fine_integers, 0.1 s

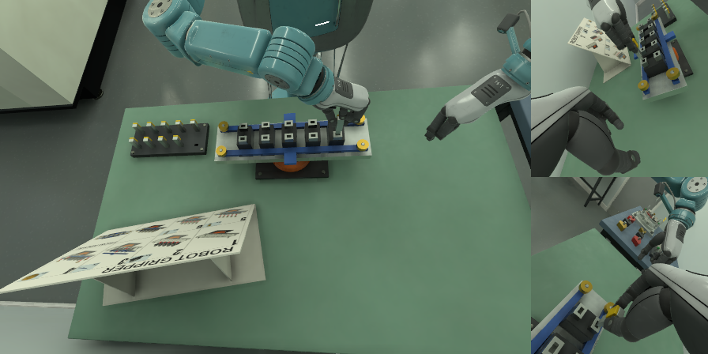R 537 63 184, 1 0 -100, 0 100 0, 1, tips 16 35 124, 16 55 125, 7 45 63. L 560 264 173, 0 0 -100, -50 86 0, 24, tips 16 -20 124, 15 -74 125, 6 -44 74. Base. Camera 850 -27 678, -36 -13 -92, -2 99 -13
53669,6297,18449,-62,31347,70,51,1628,3468,12423,1641,5523,12490,683,4514,6312,56014,26406,17253,8190,-30302,-7,2369,1552,-1998,12414,1544,-7354,12497,626,-4379,7387,0,0,0

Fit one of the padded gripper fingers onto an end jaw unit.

53669,6297,18133,-61,31350,67,0,1727,4458,12125,1776,4672,12184,681,4519,6307,56006,26414,17221,8190,-30301,-5,2401,1537,-2004,12414,1493,-7394,12492,617,-4403,7433,12,-4,1
